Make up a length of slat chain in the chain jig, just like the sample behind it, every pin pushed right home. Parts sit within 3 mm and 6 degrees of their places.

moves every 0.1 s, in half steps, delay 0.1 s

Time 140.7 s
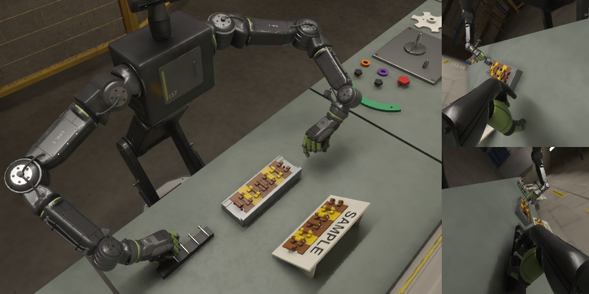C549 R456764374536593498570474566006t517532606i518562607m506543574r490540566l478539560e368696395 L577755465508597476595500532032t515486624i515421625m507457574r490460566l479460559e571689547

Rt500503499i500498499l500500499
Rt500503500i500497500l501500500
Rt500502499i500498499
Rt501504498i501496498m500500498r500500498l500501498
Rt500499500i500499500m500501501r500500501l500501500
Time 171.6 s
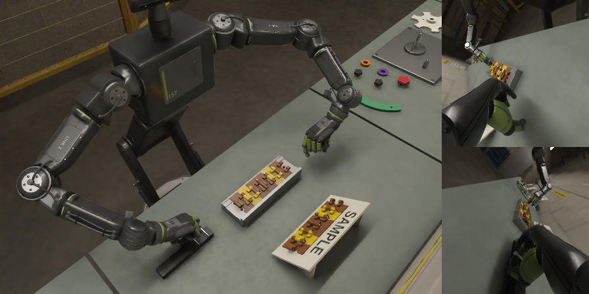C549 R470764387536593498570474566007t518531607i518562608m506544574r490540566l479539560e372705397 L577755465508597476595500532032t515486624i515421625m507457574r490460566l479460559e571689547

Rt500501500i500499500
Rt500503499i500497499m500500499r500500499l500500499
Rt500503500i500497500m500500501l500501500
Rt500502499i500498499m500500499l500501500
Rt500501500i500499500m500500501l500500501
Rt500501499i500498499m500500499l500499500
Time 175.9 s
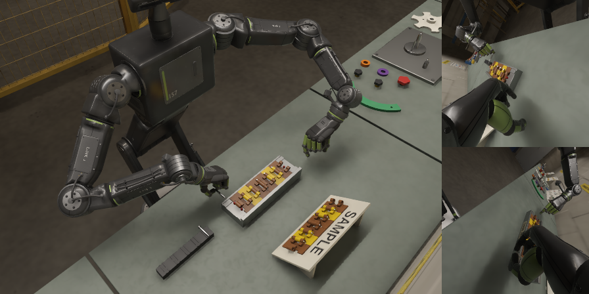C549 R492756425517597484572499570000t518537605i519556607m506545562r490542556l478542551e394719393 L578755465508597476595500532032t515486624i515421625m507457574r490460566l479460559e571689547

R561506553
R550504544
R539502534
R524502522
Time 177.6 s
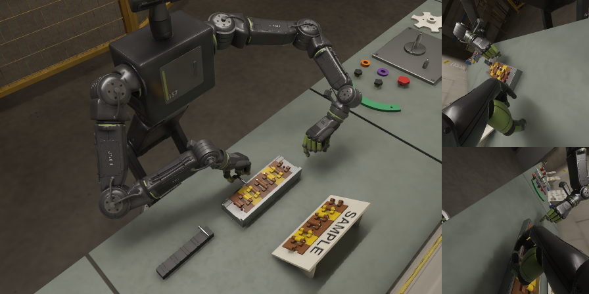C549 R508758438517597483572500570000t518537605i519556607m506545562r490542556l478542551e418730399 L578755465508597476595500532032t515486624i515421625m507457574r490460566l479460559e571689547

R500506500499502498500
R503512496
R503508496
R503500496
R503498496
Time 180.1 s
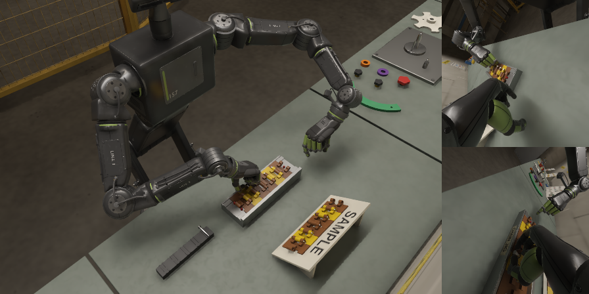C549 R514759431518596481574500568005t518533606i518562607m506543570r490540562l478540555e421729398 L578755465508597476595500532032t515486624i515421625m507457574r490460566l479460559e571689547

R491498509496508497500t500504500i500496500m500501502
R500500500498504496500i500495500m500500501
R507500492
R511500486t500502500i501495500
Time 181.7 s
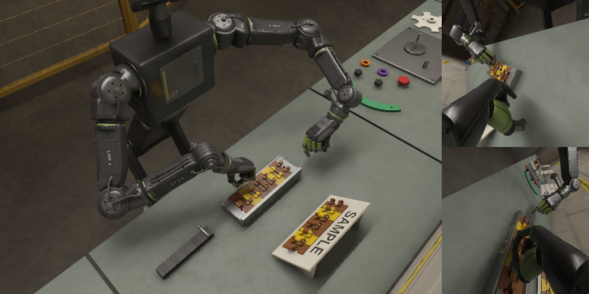C549 R510754428520596479577497564000t518541606i522550607m507543572r490540563l479539557e415728396 L578755465508597476595500532032t515486624i515421625m507457574r490460566l479460559e571689547

R413508407513494489500t500494501r500500502
R412508405514494489500t500494501i499508501l500500501
R413508409514496489500t500495501i499506501
R424508417513496489500i499504500
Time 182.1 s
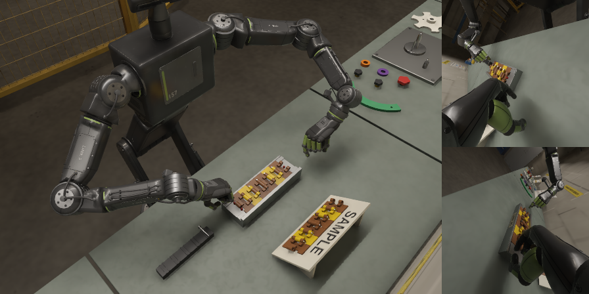C549 R492756409529595490573485566001t518535606i519558608m507543574r490540565l479539559e388715393 L577755465508597476595500532032t515486624i515421625m507457574r490460566l479460559e571689547

R438506432509496491500t500498500
R456502455506496495500
R473502476505498497500
R488500488
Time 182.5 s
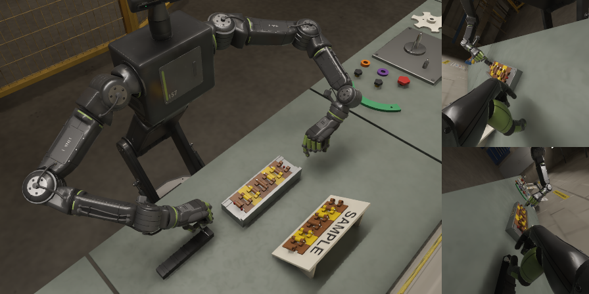C549 R479757394536593497571475566006t518532606i518562608m507543574r490540566l479539560e375706395 L577755465508597476595500532032t515486624i515421625m507457574r490460566l479460559e571689547

hold
hold
hold
hold
hold
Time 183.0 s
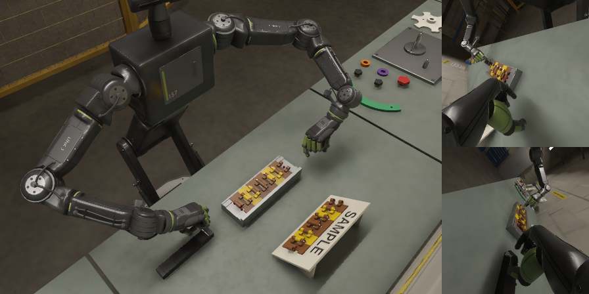C549 R477758393536593499570474566006t518532606i518562608m507543574r490540566l479539560e374706395 L577755465508597476595500532032t515486624i515421625m507457574r490460566l479460559e571689547

R499498503
R500498504
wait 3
R500504504
R501512506
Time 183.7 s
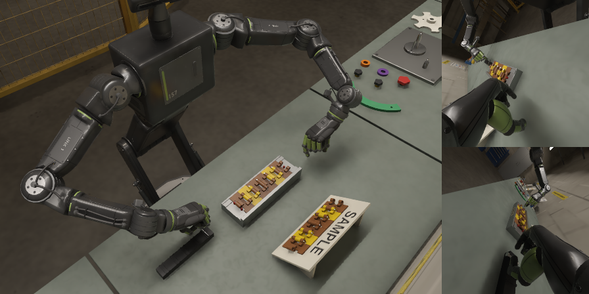C549 R477758393536593499570474566006t518532606i518562608m507543574r490540566l479539560e374706395 L577755465508597476595500532032t515486624i515421625m507457574r490460566l479460559e571689547

R499518507
R498520505
R499518503
R498514501
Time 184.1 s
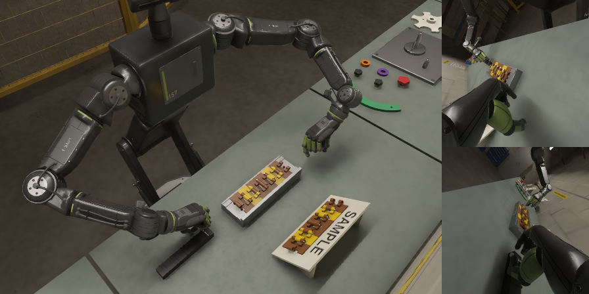C549 R478761394536593499570474566006t518532606i518562608m507543574r490540566l479539560e375708396 L577755465508597476595500532032t515486624i515421625m507457574r490460566l479460559e571689547

hold
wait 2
Rt500502499i500499499
Rt500504498i500496498m500500498r500500499l500500499
Rt500501500i500499500m499500500r500500501l501500500
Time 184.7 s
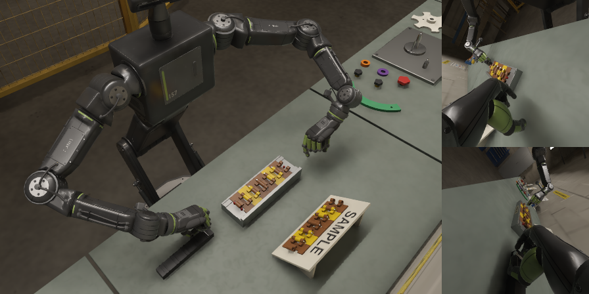C549 R477763394536593499570474566006t518532606i518562607m507543574r490540566l479539560e375709396 L577755465508597476595500532032t515486624i515421625m507457574r490460566l479460559e571689547

Rt500502499i500498499m500500499r500500499l500500499
Rt501505498i501496498m500500497r500500497l500500497
Rt500501501i500499501m500500501r500500501l500500501
Rt500500501i500500501m500500501r500500501l500500501
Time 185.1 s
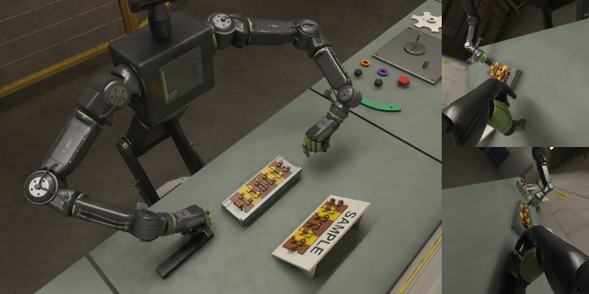C549 R477763394536593499570474566000t518536605i519559606m506543573r490540564l479539558e375709396 L577755465508597476595500532032t515486624i515421625m507457574r490460566l479460559e571689547

Rt500502499i500498500m500500499r500501499l500500499
Rt500499501i500500501m500501501r500500501l500500501
hold
Rt500500501i500499500
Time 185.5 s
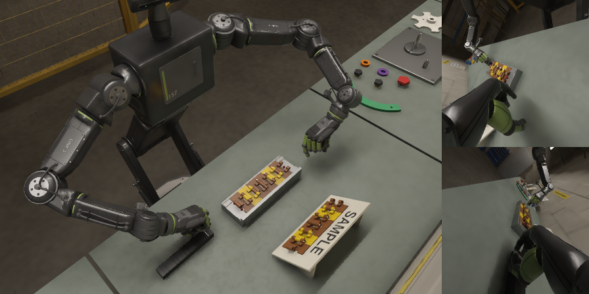C549 R477763394536593499570474566000t518536605i519558607m506543572r490541564l478539558e375709396 L577755465508597476595500532032t515486624i515421625m507457574r490460566l479460559e571689547

Rt500505498i500496498m500500498r500500498l500500498
Rt501508496i501493496m500500497r500500497l501500497
Rm500500497
Ri501494497m500500497r500500497l501501497
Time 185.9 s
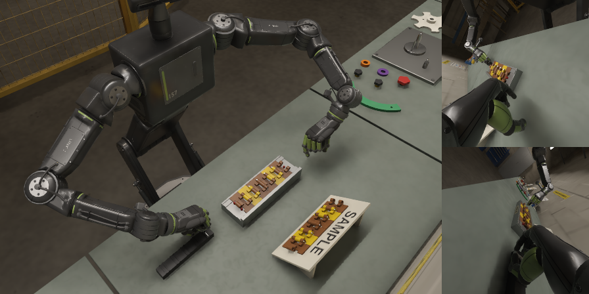C549 R477763394536593499570474566000t518537606i519557607m506544572r491540564l479539558e375709396 L577755465508597476595500532032t515486624i515421625m507457574r490460566l479460559e571689547

Rm500500497
Rm500500497r500500497l500500498
Rm500500497r499500497l500500498
hold
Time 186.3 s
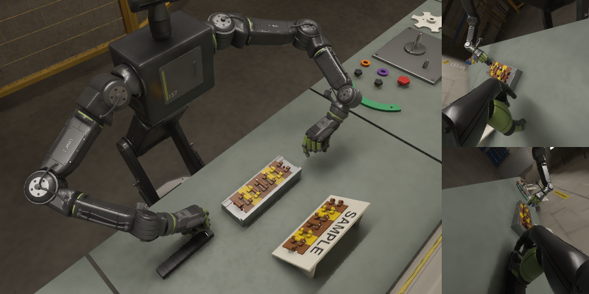C549 R477763394536593499570474566000t518537606i519557607m506544568r491540561l479540555e375709396 L577755465508597476595500532032t515486624i515421625m507457574r490460566l479460559e571689547

Rm500500497r500501497l500501498
R499496503
R499492503m500500497r500501498l500501498
R500484500
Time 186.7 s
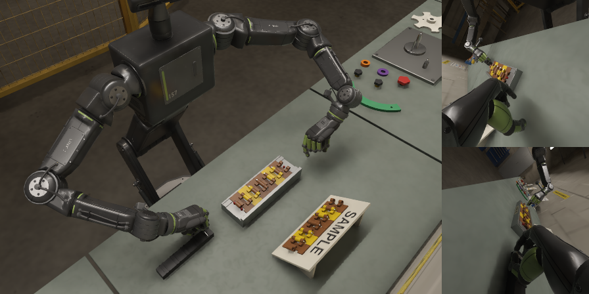C549 R478763394536593499570474566000t518537606i519557607m507544565r490541557l479541552e375709396 L577755465508597476595500532032t515486624i515421625m507457574r490460566l479460559e571689547

R498476501
R499474503t500506497m500501499r500501499l500501499
R498478501
R498484501
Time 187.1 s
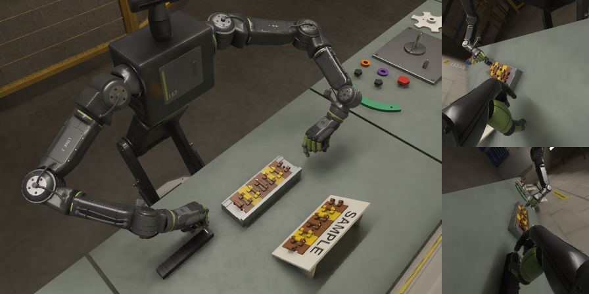C549 R478759394536593499570474566000t518537606i519557607m507545563r490542556l478542551e375707395 L577755465508597476595500532032t515486624i515421625m507457574r490460566l479460559e571689547

Rr499502500
hold
hold
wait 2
R500496509498500501500
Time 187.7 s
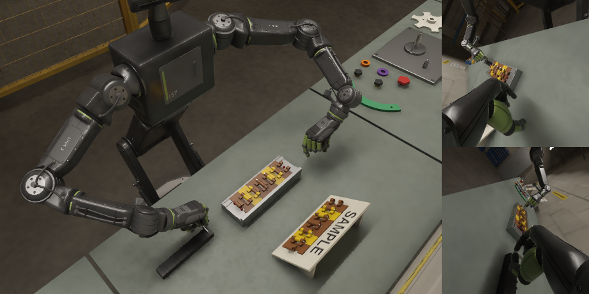C549 R478758394536593499570474566000t518538606i519557607m507545562r490543556l478542551e374706395 L577755465508597476595500532032t515486624i515421625m507457574r490460566l479460559e571689547

R502496519495500503500
R507494532493500508500
R510492548493498512500
R517490567490498516500
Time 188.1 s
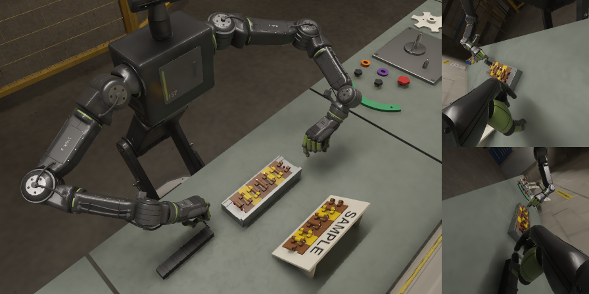C549 R479757399532595495571480567000t518538606i519557607m507545562r490543556l478542551e375706394 L577755465508597476595500532032t515486624i515421625m507457574r490460566l479460559e571689547

R525492583486500518500
R538494588486500516500
R549496587489500514500
R556500579492502511500
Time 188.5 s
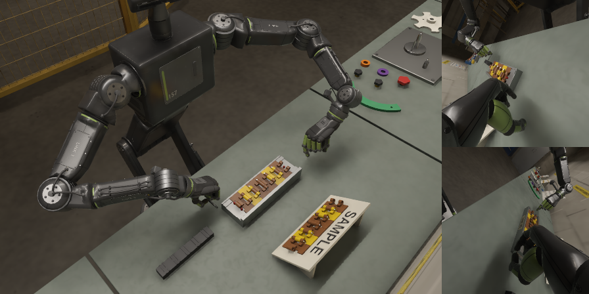C549 R485756416520597487572495569000t518538606i519557607m507545562r490543556l478542551e384712392 L577755465508597476595500532032t515486624i515421625m507457574r490460566l479460559e571689547

R558502565494502505500
R551504551
R543504537
R527502523
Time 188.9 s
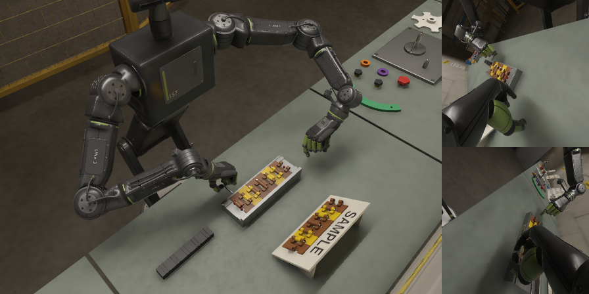C549 R497757429516597483573500569000t518538606i519557607m507545562r490543556l478542551e403724394 L578755465508597476595500532032t515486624i515421625m507457574r490460566l479460559e571689547

R515502513
R505500506
hold
hold
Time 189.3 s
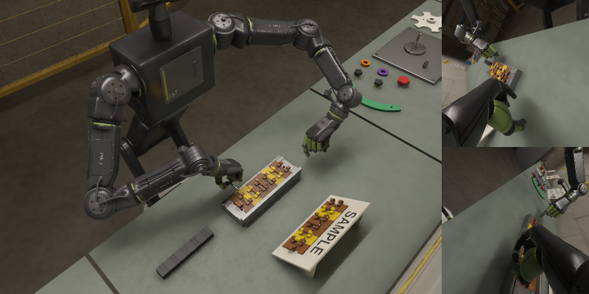C549 R501758432516597483573500569000t518538606i519557607m507545562r490543556l478542551e409726395 L578755465508597476595500532032t515486624i515421625m507457574r490460566l479460559e571689547

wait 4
R497500499
hold
R496498500
hold
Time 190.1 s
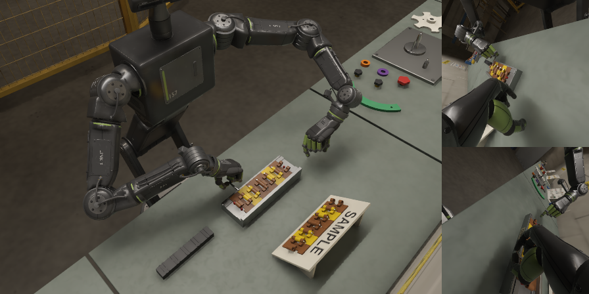C549 R501758431516597483572500569000t518538606i519557607m507545562r490543556l478542551e409726395 L578755465508597476595500532032t515486624i515421625m507457574r490460566l479460559e571689547

R497498499
hold
R498498501501500502500
R498500501502498504500
R499500498504498503500
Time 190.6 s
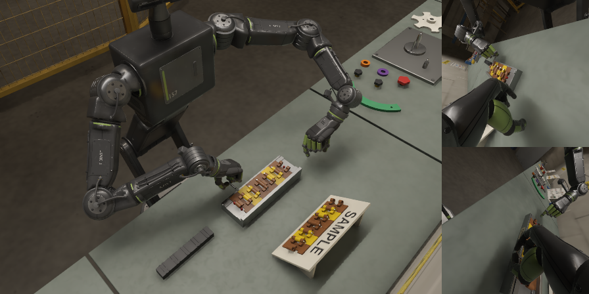C549 R501758431516597484572500569000t518538606i519557607m507545562r490543556l478542551e409726395 L578755465508597476595500532032t515486624i515421625m507457574r490460566l479460559e571689547

R501502497504498503500
R499502498504498503500
R499500498504500505500
R499500498504500505500
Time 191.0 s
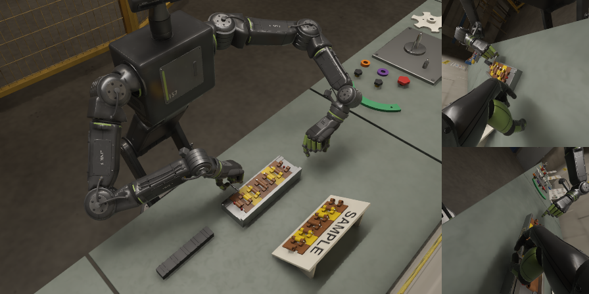C549 R501759431513598486571500570000t518538606i519557607m507545562r490543556l478542551e410726395 L578755465508597476595500532032t515486624i515421625m507457574r490460566l479460559e571689547

R500500500504498503500
R500502500504498503500
hold
hold
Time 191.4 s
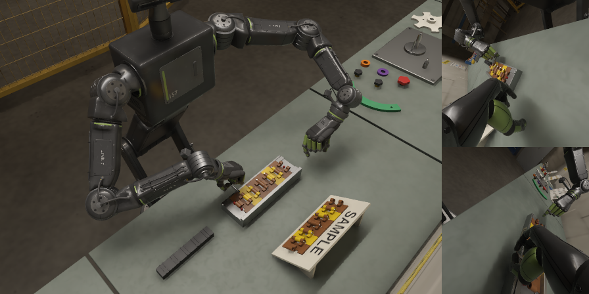C549 R501759431511599489571500571000t518538606i519557607m507545562r490543556l478542551e411726395 L578755465508597476595500532032t515486624i515421625m507457574r490460566l479460559e571689547

hold
Rt501505498i501493496
hold
hold
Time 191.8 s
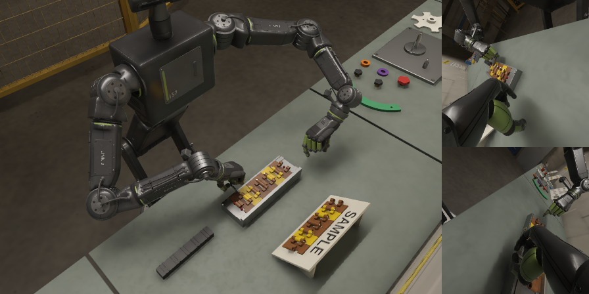C549 R501759431510599490571500571000t518537606i519557607m507545562r490543556l478542551e411726395 L578755465508597476595500532032t515486624i515421625m507457574r490460566l479460559e571689547

hold
R500498500499502498500
hold
R500500500496504497500
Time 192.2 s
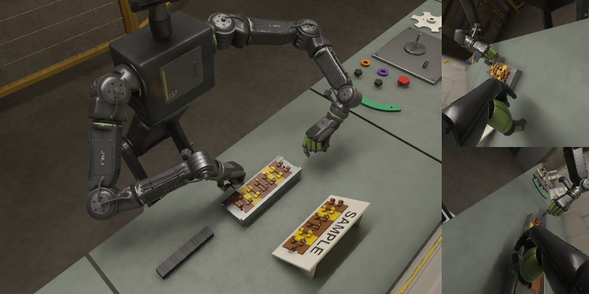C549 R502759431511599489571500570000t518537606i519557607m507545562r490543556l478542551e411726395 L578755465508597476595500532032t515486624i515421625m507457574r490460566l479460559e571689547

hold
R500498500
hold
R501498497
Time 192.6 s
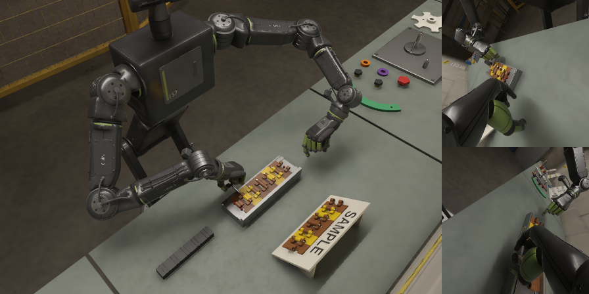C549 R502759431512599488572500569000t518537606i519557607m507545562r490543556l478542551e411726395 L578755465508597476595500532032t515486624i515421625m507457574r490460566l479460559e571689547

R502498495
R505498491
R506498490
R508498489
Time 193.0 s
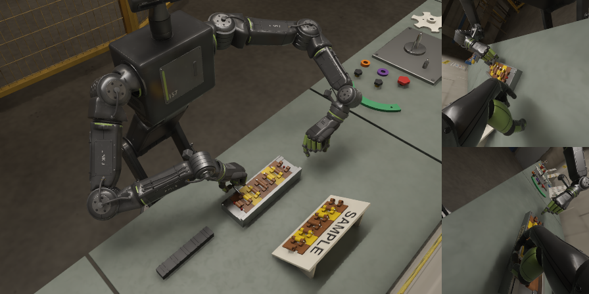C549 R503759429512599488572500569000t518537606i519557607m507545562r490543556l478542551e412726395 L578755465508597476595500532032t515486624i515421625m507457574r490460566l479460559e571689547

R511498486
R512498483
R513498480
R514496482t500504498i501495497
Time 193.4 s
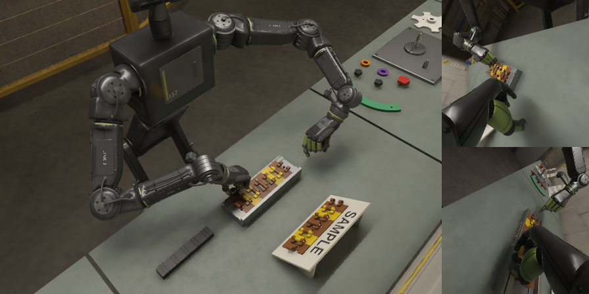C549 R506759426511599488572500569000t518537606i519557607m507545562r490543556l478542551e414725394 L578755465508597476595500532032t515486624i515421625m507457574r490460566l479460559e571689547

R508496489t500501499i500498499
Rt500499500i500501500
R497498499t500497501i499503500
Rt500496501i499504500
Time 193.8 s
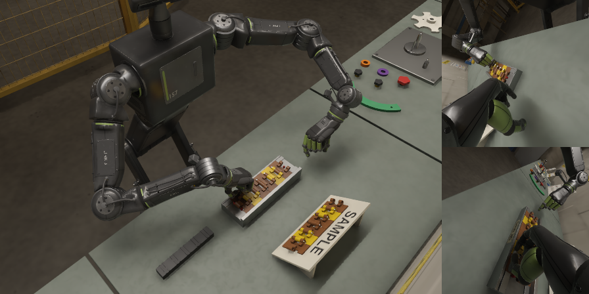C549 R508759424511599488572500569000t518536606i518557607m507545562r490543556l478542551e415725394 L578755465508597476595500532032t515486624i515421625m507457574r490460566l479460559e571689547

Rt500497500
Ri500502500m500499505r500500503l500499501
Rt500499500m500498507r500498506l501498505
R496498502t500499500m500499508r500499504l500498504
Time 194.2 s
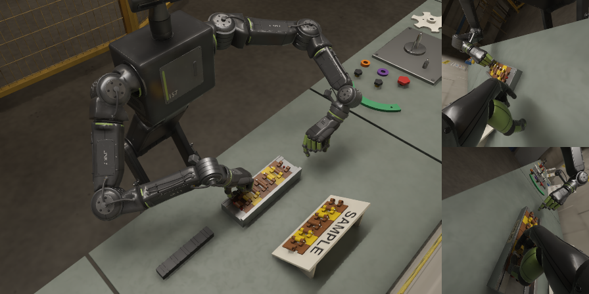C549 R508759424512599488572500569004t518533606i518561607m507544565r490543558l478541551e415725394 L578755465508597476595500532032t515486624i515421625m507457574r490460566l479460559e571689547

R489498510495504494500m500500506r500498505l501498505
R484498517488508490500t500504500i500496501m500500505r500498505l501499505
R486498516488510488500t500503499i500498499
R491498509490508489500t500504500i500496500
